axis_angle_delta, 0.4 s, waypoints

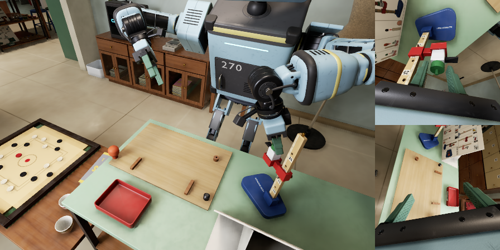R 428 -243 303, 37 65 -66, 73 24 64, 110. L 477 205 223, -11 41 -90, -95 -33 -3, 40. Base. Camera 986 136 638, -71 -31 -63, -44 90 4

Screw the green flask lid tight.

right position: 0.0 0.0 0.2; rotation: 0.79 -0.61 0.04 0.2
left position: 0.1 0.0 0.1; rotation: -0.03 -0.06 1.00 12.9
